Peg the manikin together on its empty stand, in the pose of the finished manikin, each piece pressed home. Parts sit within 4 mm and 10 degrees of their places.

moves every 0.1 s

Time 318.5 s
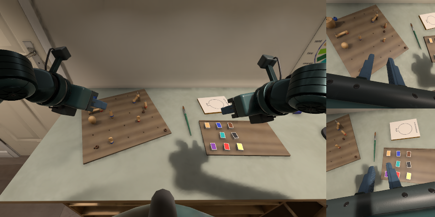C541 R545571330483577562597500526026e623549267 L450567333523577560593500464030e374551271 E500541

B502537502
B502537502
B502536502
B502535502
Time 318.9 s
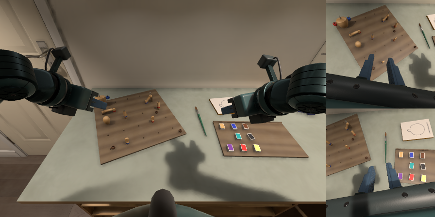C541 R545571330483577562597500526026e623549268 L450567333523577560593500464030e373551271 E500541

B501534502
B501533502
B501531502
B502530502
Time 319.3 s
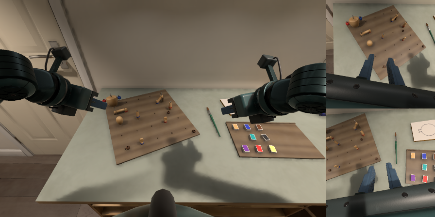C541 R545571331483577562597500526026e621549268 L450567334523577560593500464030e372551271 E500541

B502529502
B502528501
B501526501
B501525502
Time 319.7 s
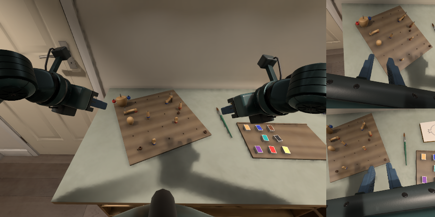C541 R545571330483577562597500526026e623548268 L450567333523577560593500464030e373551271 E500541

B501523502
B501522501
B501520501
B501519501
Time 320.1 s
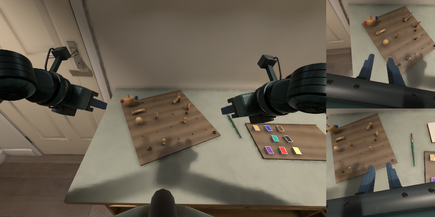C541 R545571330483577562597500526026e622549268 L450567333523577560593500464030e372551271 E500541

B501517501
B501516501
B501514501
B501512501
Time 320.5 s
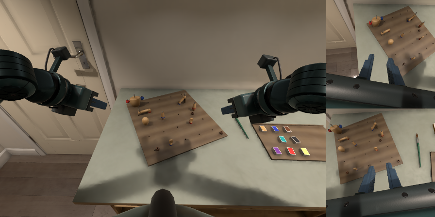C541 R545571330483577562597500526026e622549268 L450567333523577560593500464030e372551271 E500541

B500510500
B500508500
B500507500
B500505501
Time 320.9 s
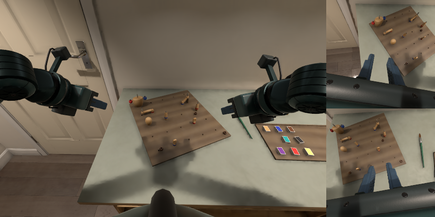C541 R545571330483577562597500526026e622549268 L450567333523577560593500464030e372551271 E500541

B500503501
hold
hold
R503506503499500500500 L502504509
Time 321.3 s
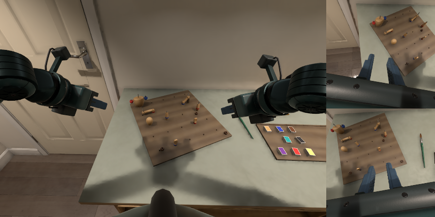C541 R545571331483577562597500526026e621549268 L450567334523577560593500464030e371551271 E500541

R507512506497500499500 L504509518501500500503
R509516508497500499500 L505512523501499500500
R509517508497500499500 L505512523501499499496
R509517507496500499500 L505513525501499499500
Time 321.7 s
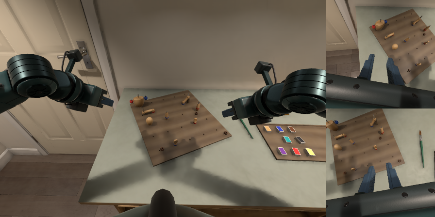C541 R549578334484580558597500526026e622550266 L452572343523576561594500465029e375554275 E500541

R509519508496500499500 L506515528
R510522509496501499500 L508515529502499500500
R511524510495501499500 L509515529
R512525511495500499500 L509515531502499500500
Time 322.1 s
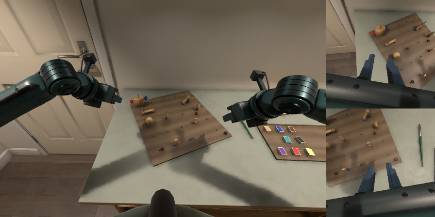C541 R553587338486584552597501525026e622552265 L455578356522575563594500466029e380558281 E500541

R513526511495500499500 L510517534502499499503
R515526512495500498500 L510519535502499499500
R515526513494500498500 L509518535502499499494
R515525514494500499500 L509518536502499500500e519506515
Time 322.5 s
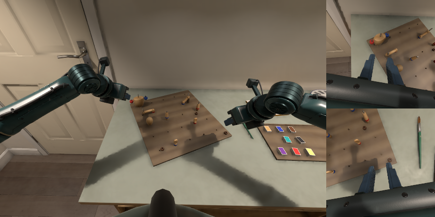C541 R559598343488588545597500525026e621554266 L459586370522573565595500468026e388563287 E500541

R513525513495500499500 L509518536502499500497
R512524511496500499500 L509516534502499499500
R509524509497500499500 L508516532502499499500
R505523509498500499500 L508517530
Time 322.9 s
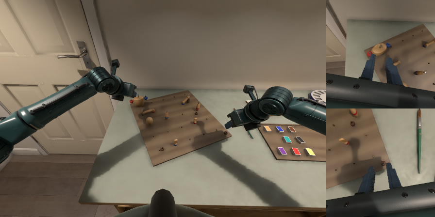C541 R564607347489591541597501525026e619557267 L463593383522572566595500469025e397566293 E500541

R502522508 L508518527
R500520508 L507518523501500500500
R499519507e495505506 L505517520
R499518507 L504517518
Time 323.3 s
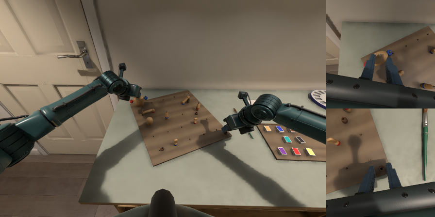C541 R564617351489591540597500525026e617560269 L466601394522571567595500469025e406568297 E500541

R499515506 L505515516
R500509503 L504509509
R501503501 L501503503
hold
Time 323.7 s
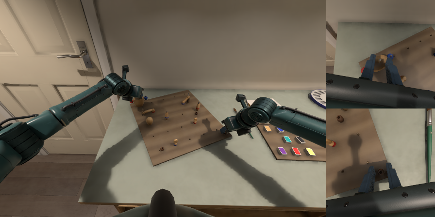C541 R564620352489591540597501525026e616562271 L467605397522571567595500469025e410568299 E500541

hold
R499501499
R499502497 L499501499
R500503498 L499502499
R500504499 L499503500
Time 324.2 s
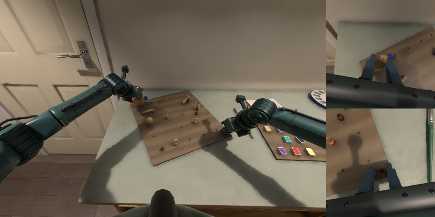C541 R564621351489591540597500525026e616562270 L467605397522571567595500469025e410569299 E500541

R500503500
R500501500
hold
R500500500500500500474 L500500499500499500476
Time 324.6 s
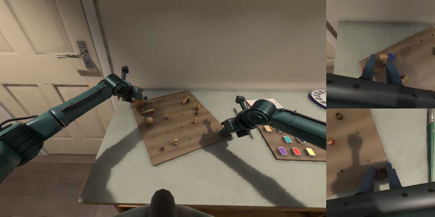C541 R564622351489591540597500525026e616562270 L467605397522571567595500469025e410569299 E500541

hold
L500500500500500500500
R500500500
hold
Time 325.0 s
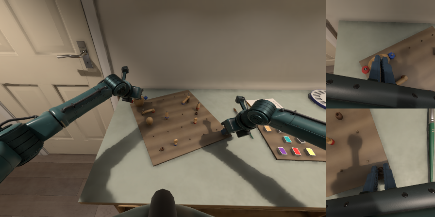C541 R564622351489591540597500525014e616562270 L467606397521571567595500469005e410569299 E500541

hold
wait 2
R501492500 L500490500
R501485500 L499480500
R500480500 L500473500e495487503
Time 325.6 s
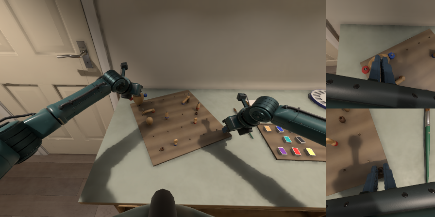C541 R564617351489591540597501525014e617561270 L466600397521571567595500469005e409568299 E500541

R499481500 L501474499e496486503
R499479500 L500473497
R499477499 L498472493
R497476497 L495474485
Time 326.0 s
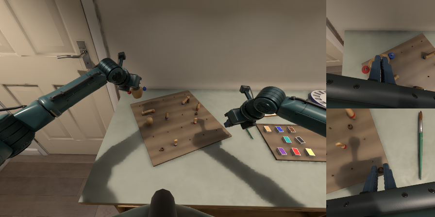C541 R564609351489591540597500525014e617559270 L466589395521571567595500470005e407563300 E500541

R495475495 L493477477
R493473492 L492481472500501500500
R491472490 L492483469
R490473487 L492484465
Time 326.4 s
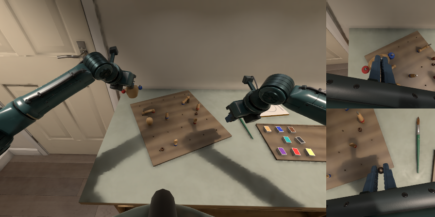C541 R560598347489591540597500525014e618555271 L463581383522571567595500469005e398561296 E500541

R490473485 L492483463500501500500
R490473484 L491482463e476492484
R489473485 L490482464
R488474485 L490483464499501500500
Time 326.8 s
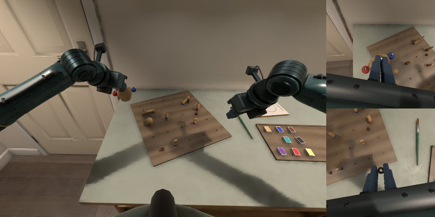C541 R556586341489591540597500525014e619552271 L459573367523570567595501468005e388559289 E500541

R487474485 L490485464
R488475485 L489485465
R489475486 L488485466500501500500
R490476487 L490484468
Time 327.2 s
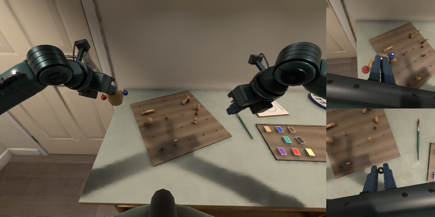C541 R551577335489591540597500525014e618549274 L455568355523571567594500467005e380556282 E500541

R490476487 L492485469
R490478488e495489509 L493486472
R491480489 L493487474
R492482490 L493489477499501500500
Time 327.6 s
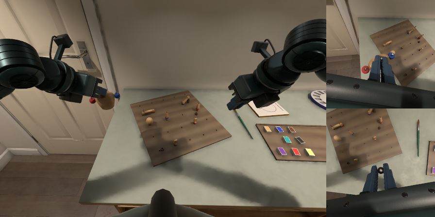C541 R547566330489591540597500525014e616545277 L451561341524571567594500466005e374552275 E500541

R492482491 L494490479
R493483492 L494490481500501500500
R494485492 L494490482
R496491495 L497494488
